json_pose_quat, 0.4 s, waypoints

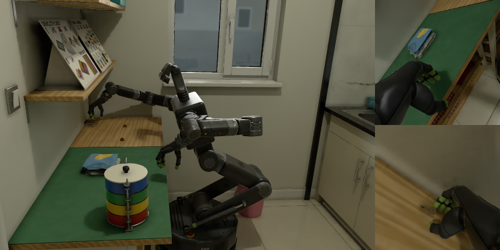R 656 -358 63, -1 1 -100, 100 -6 -1, 35, tips 15 22 124, 21 72 125, 4 72 126, -13 72 121, -28 74 109. L 228 434 66, 1 -1 -100, -87 50 -1, 50, tips 15 -15 125, 21 -79 126, 4 -80 125, -13 -79 122, -27 -82 109. Base. Camera 351 1774 700, -14 -94 -31, -99 14 3
{"right": {"position": [0.656, -0.358, 0.063], "rotation": [0.005, -0.730, -0.684, -0.001], "gripper": 0.035, "thumb": [0.015, 0.022, 0.124], "index": [0.021, 0.072, 0.125], "middle": [0.004, 0.072, 0.126], "ring": [-0.013, 0.072, 0.121], "little": [-0.028, 0.074, 0.109]}, "left": {"position": [0.228, 0.434, 0.066], "rotation": [0.001, -0.501, 0.865, -0.004], "gripper": 0.050, "thumb": [0.015, -0.015, 0.125], "index": [0.021, -0.079, 0.126], "middle": [0.004, -0.080, 0.125], "ring": [-0.013, -0.079, 0.122], "little": [-0.027, -0.082, 0.109]}, "base": [0.000, 0.000, 0.000]}

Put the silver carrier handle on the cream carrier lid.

{"right": {"position": [0.659, -0.363, 0.061], "rotation": [0.003, -0.730, -0.684, -0.001], "thumb": [0.015, 0.021, 0.124]}, "left": {"position": [0.228, 0.434, 0.065], "rotation": [0.000, -0.501, 0.865, -0.004], "middle": [0.004, -0.079, 0.125], "ring": [-0.013, -0.080, 0.122], "little": [-0.027, -0.081, 0.109]}}
